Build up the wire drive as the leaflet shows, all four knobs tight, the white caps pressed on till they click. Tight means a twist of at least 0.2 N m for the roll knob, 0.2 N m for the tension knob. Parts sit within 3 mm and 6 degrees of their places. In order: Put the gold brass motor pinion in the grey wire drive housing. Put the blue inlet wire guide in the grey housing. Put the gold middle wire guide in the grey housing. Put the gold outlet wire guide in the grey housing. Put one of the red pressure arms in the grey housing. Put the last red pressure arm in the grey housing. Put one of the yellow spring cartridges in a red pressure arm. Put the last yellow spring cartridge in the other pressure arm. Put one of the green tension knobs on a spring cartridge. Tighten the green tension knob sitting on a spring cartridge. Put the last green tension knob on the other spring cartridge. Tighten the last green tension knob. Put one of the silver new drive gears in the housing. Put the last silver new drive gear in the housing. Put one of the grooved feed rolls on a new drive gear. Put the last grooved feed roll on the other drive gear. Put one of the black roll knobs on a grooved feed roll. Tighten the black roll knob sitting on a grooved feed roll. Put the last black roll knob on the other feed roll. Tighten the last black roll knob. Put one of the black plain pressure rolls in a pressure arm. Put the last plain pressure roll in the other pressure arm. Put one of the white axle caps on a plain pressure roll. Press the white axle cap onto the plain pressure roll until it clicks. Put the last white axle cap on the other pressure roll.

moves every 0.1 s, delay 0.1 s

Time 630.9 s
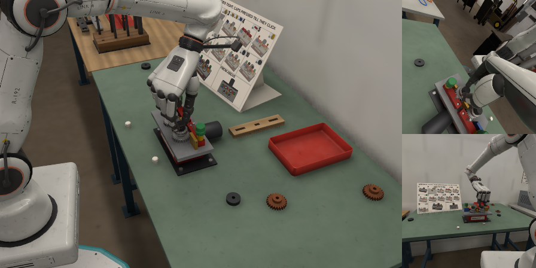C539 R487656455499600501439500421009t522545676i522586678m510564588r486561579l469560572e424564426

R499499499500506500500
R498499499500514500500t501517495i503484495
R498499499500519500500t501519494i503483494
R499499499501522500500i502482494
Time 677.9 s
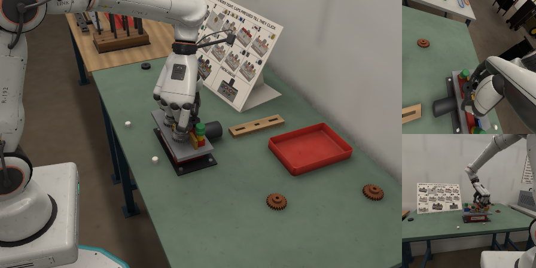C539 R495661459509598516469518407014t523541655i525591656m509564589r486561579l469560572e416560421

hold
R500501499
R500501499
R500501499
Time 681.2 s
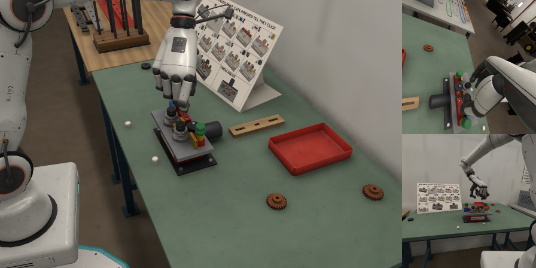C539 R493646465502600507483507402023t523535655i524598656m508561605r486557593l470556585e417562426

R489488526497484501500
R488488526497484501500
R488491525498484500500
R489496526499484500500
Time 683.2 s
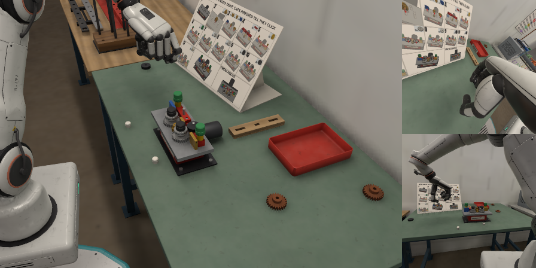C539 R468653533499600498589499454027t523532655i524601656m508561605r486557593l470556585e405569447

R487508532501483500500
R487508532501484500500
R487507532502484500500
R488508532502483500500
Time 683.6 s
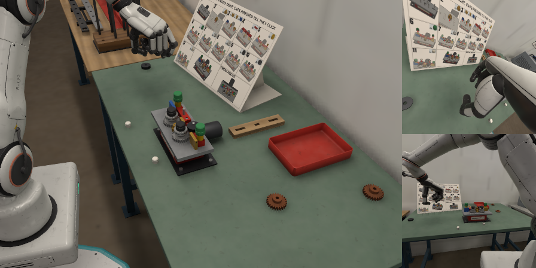C539 R462657547500600497597499477027t523532655i524601656m508561605r486557593l470556585e403572452

R488509531502483501500
R487515532502483501500
R488521533502484500500
R488528534502484500500
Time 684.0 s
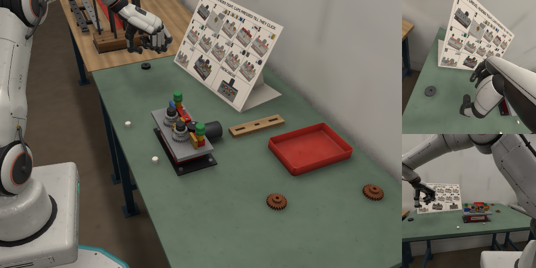C539 R457662562500600497600500503027t523532655i524601656m508561605r486557593l470556585e402576457

R488530535502483500500
R489529532502484500500
R490525526502487501500
R493519519503490501500
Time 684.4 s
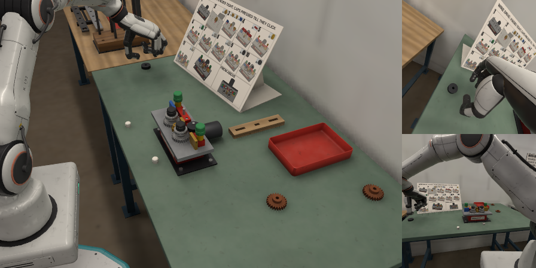C539 R452675577501600496596500527027t523532655i524601656m508561605r486557593l470556585e402583466

R496512513503493500500
R498506507502496500500
hold
hold
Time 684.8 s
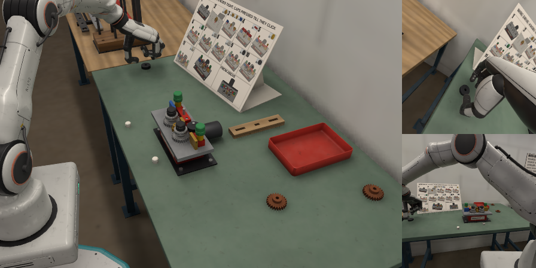C539 R449681584501600498592500538027t523532655i524601656m508561605r486557593l470556585e403587469

hold
hold
R500499500
hold
R501501499
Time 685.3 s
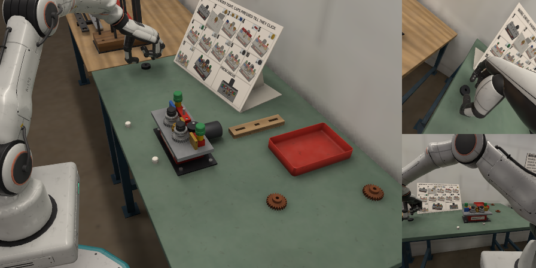C539 R449681584501600498592500538027t523532655i524601656m508561605r486557593l470556585e403587469

R501502498
R502504498
R501505499
R501507498
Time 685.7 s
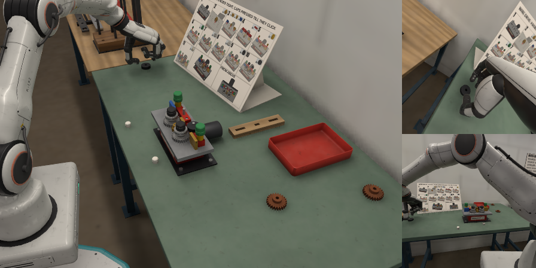C539 R450682584500600499592500538027t523532655i524601656m508561605r486557593l470556585e403587469

R500507498
R501506499
R500506499
R500504499
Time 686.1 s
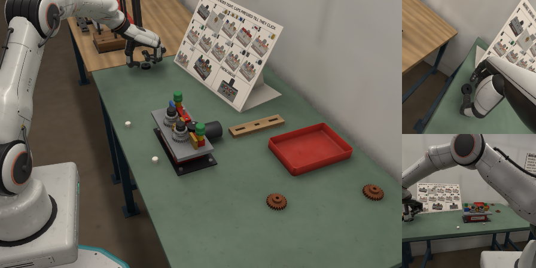C539 R450686584500600498592500538027t523532655i524601656m508561605r486557593l470556585e403588470

R500503499
R500501499
R500501499
hold
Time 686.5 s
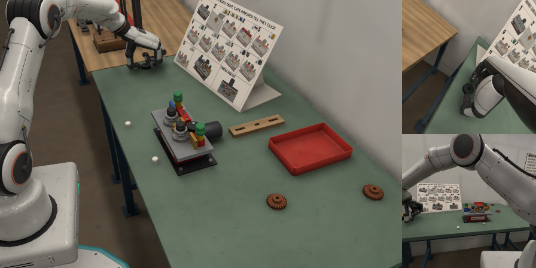C539 R450688584500600498592500538027t523532655i524601656m508561605r486557593l470556585e403589470

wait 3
R499499499
R499500498
R499501498
hold
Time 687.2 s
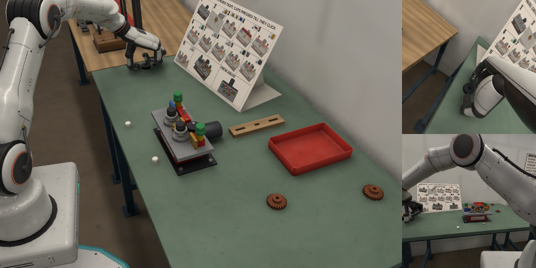C539 R450688584501600498592500538027t523532655i524601656m508561605r486557593l470556585e403589470

R500501499
Ri499500501
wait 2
R499501499t501508500i500496501
hold
Ri501495500
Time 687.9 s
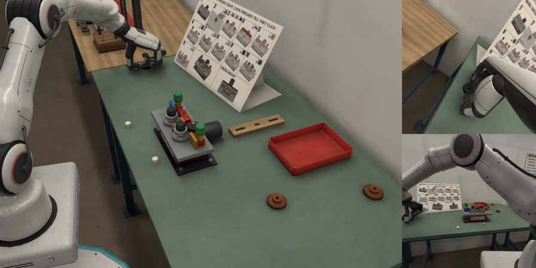C539 R450688584501600499592500538026t524534655i523600656m508561605r486557593l470556585e403589470

Rt500498499i501495500
hold
Rt499496500i500496501
Ri500496501
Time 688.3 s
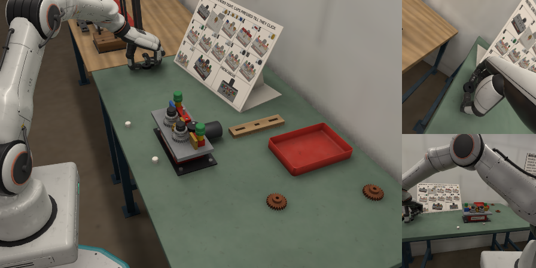C539 R450688584501600499592500538019t524537654i525594656m508561605r486557593l470556585e403589470

Ri500496500
Ri500495500
Ri500495500
Rt501503500i500500501
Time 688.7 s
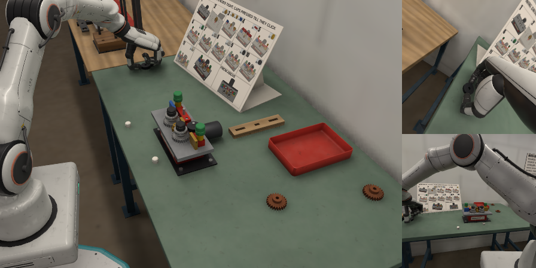C539 R450688584501600499592500538019t523535655i525591656m508561605r486557593l470556585e403589470

Rt501506499i500498499m500501499r500500499l501500499
Rt501509498i501496498m501500496r500500496l501500496
Rt501509497i501494497m501500495
Rm500500495r500500496l501501496
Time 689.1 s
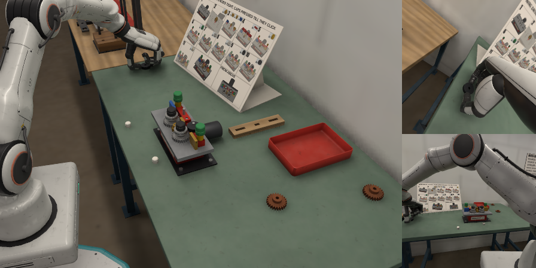C539 R450688584501600499592500538017t524537655i525590656m509562603r486557592l470556583e403589470

Ri501493498m500500495r500500496l501501496
Rt500508498m500500496r500501496
Rm500500496r500501496l500501497
Rm500500496r500501496l500501497
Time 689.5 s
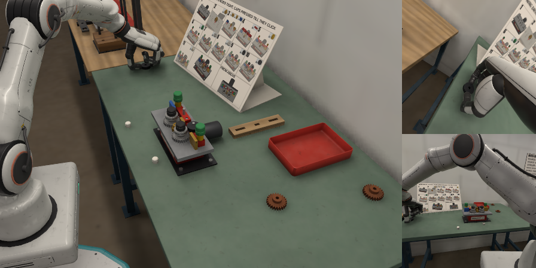C539 R450688584501600499592500538016t524538654i525590656m509562597r486557586l471557578e403589470

Rm500500496r500501496l500501497
Rm500501496r500501496l500501497
hold
Rm500502498r499502498l499501498
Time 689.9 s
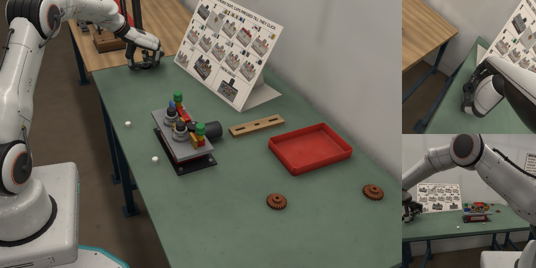C539 R450688584501600499592500538016t524538654i525590656m509562591r486559582l470558574e403589470

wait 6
R500499499
R500498499
R500497499
R500496499
R500495499
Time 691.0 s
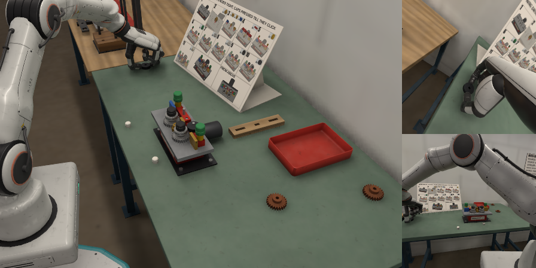C539 R450688584501600498592500538017t523538654i525590656m509564589r486560580l468559572e403589470

R500494499
R499494499
R499495500
R499496500
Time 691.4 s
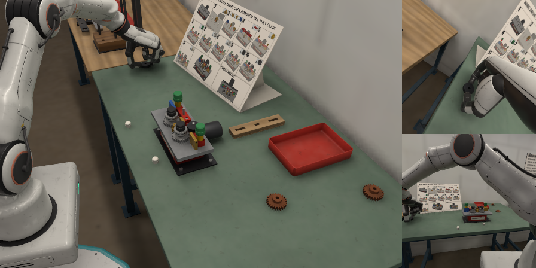C539 R450686584500600498592500538017t523538654i525590656m509564589r486560580l468559572e403588470

R500498499
hold
hold
R501493494500499500500
R503486489500498500500
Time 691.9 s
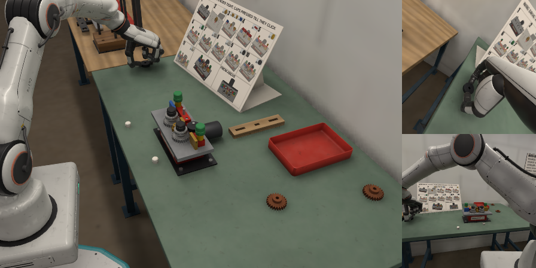C539 R450686584500600498592500538017t523538654i525590656m509564589r486560580l468559572e403588470

R506477484501497500500
R508473479500497500500
R508469477500496500500
R507469477500496500500
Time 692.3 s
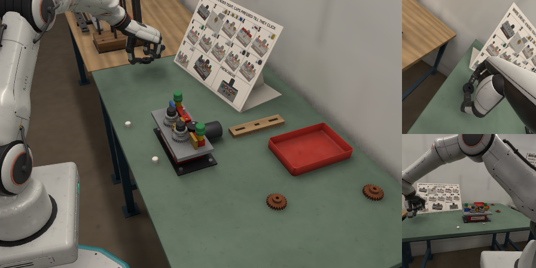C539 R452678578501600499591500542017t523538654i525590656m509564589r486560580l468559572e403580462

R508470476499495500500
R510473474499494501500
R513479470499493501500
R515486467500492500500
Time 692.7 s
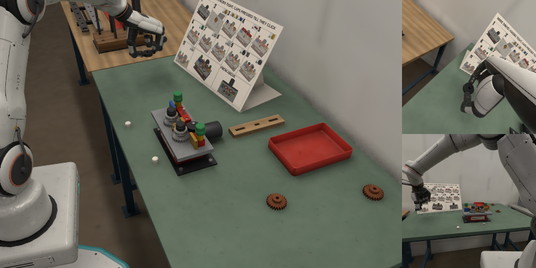C539 R456665568501600499587500549017t523538654i525590656m509564589r486560580l468559572e404570450

R515490466500491500500
R515490466499491501500
R516490466499491501500
R516489466500491500500
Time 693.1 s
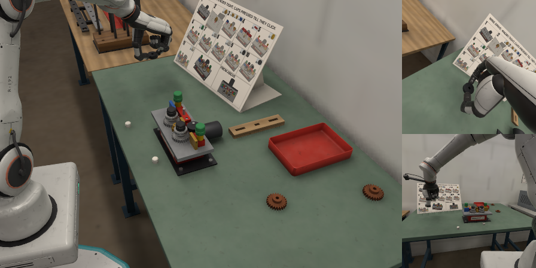C539 R462660553501600499580500560017t523538654i525590656m509564589r486560580l468559572e404563437

R515489466500491500500
R515489466500491500500
R516489466500490500500
R516488467499490501500
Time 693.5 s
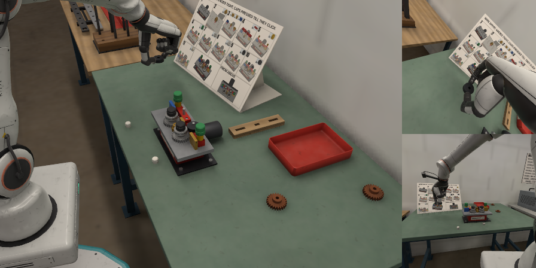C539 R469656539501600499570499571017t523538654i525590656m509564589r486560580l468559572e403558424

R515488467499491501500
R516489465500491500500
R516489465500491500500
R516488465499490501500
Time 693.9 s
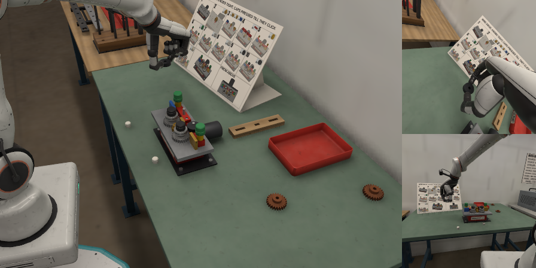C539 R476652524501600500559499581017t523538654i525590656m509564589r486560580l468559572e401556415

R515488466499490501500
R514489465499491500500
R512492463499492500500
R511496463499493501500
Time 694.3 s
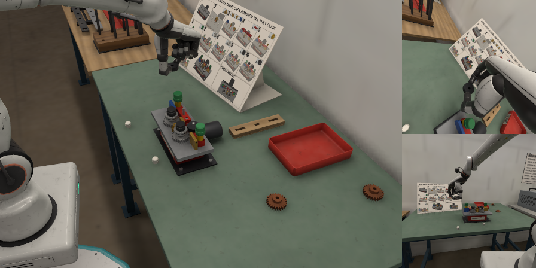C539 R482647510502600500547499588017t523538654i525590656m509564589r486560580l468559572e398555408

R510500463499494501500
R509503462499495500500
R509504462499496500500
R508504463499496501500
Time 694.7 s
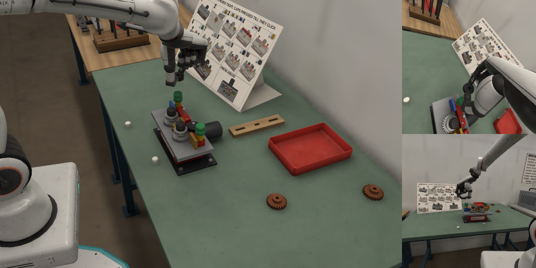C539 R486647493502600500538499592017t523538654i525590656m509564589r486560580l468559572e396554404

R507512467499496501500
R506518474
R504518483
R502513490
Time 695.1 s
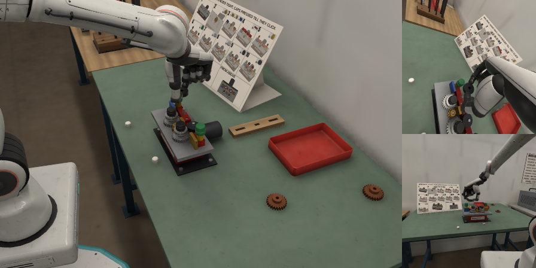C539 R490651480501600501533499594017t523538654i525590656m509564589r486560580l468559572e395554403

R500507496
hold
hold
hold
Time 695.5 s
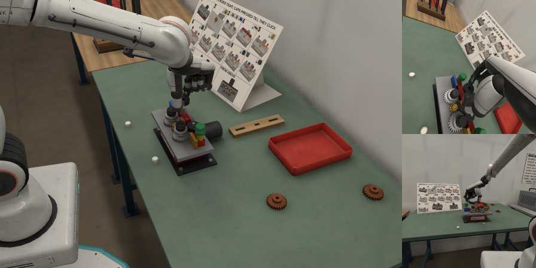C539 R490655477501600500534500594017t523538654i525590656m509564589r486560580l468559572e396554404

R500500499
R500502498
R500504498
R499505498
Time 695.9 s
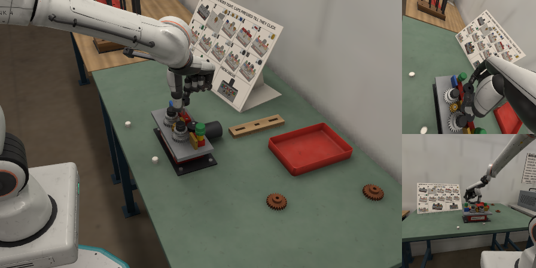C539 R490656477501600500534500594017t523538654i525590656m509564589r486560580l468559572e396554404

R499506499
R499506499
R499505499
R500503499
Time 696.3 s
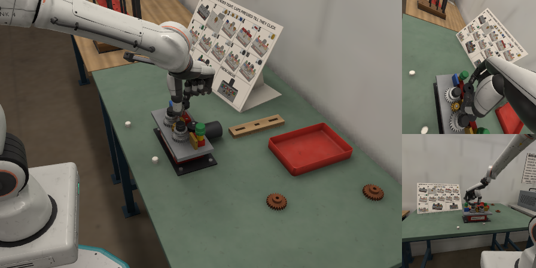C539 R490659477501600500534500594017t523538654i525590656m509564589r486560580l468559572e397555404

R500502499
R500502498
hold
hold
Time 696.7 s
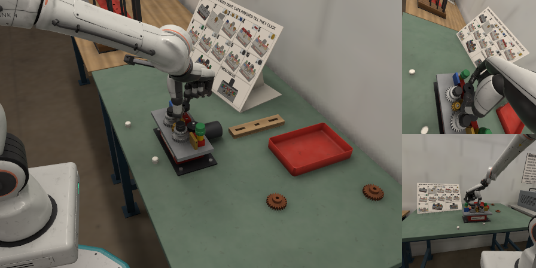C539 R490660477501600500534500594017t523539654i525590656m509564589r486560580l468559572e398555404

hold
R500500500
R500500501
hold
hold
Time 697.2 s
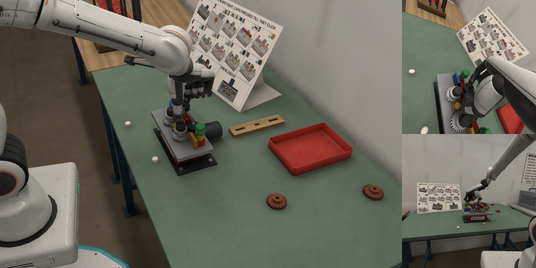C539 R490661477501600500534500594017t523539654i525590656m509564589r486560580l468559572e398555404

hold
R499500500
hold
R499500500
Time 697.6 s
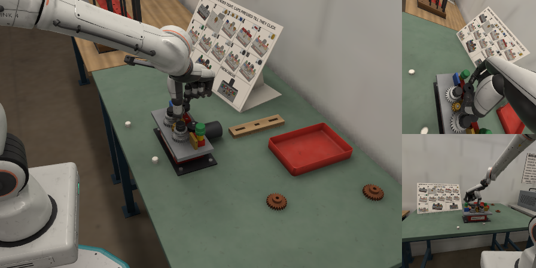C539 R490661477501600500534500594017t523539654i525590656m509564589r486560580l468559572e398555404

hold
hold
hold
R500499500t502507498r500501499l501500500
R500500500
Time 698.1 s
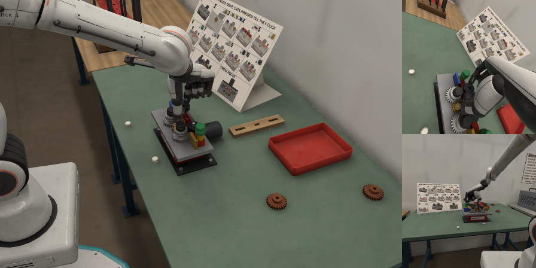C539 R490661477501600500534500594017t523539654i525590656m509564589r486560580l468559572e398555404

R500501499
R500501499
hold
R500500500
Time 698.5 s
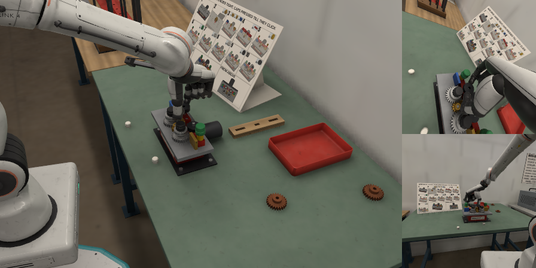C539 R490662477501600500534500594017t524538655i525590656m509564589r486561579l469559572e399555405

R500501500
hold
R499501500
hold
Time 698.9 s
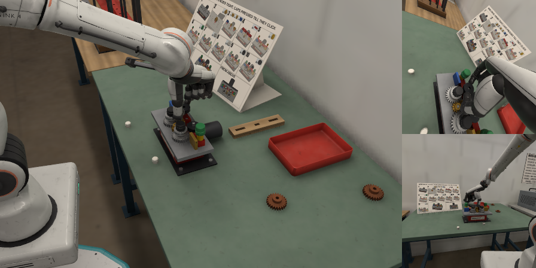C539 R490662478501600500534500594017t524538655i525589656m509564589r486561579l469559572e399555405

hold
hold
Rt500504499i500496498
Rt500499500i500499500
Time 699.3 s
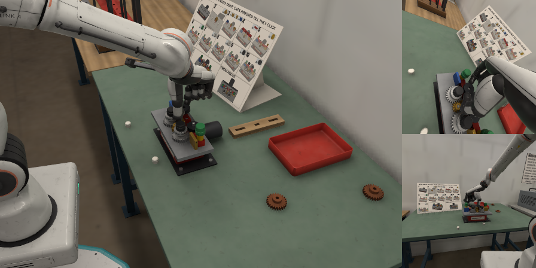C539 R490663478501600500534500594017t524538655i525589656m509564589r486561579l469559572e399555405

Ri500501500
Rt500499500i500502500
Rt500499500i500503500
Rt500497500i500505500m500500502r500499501l500499501
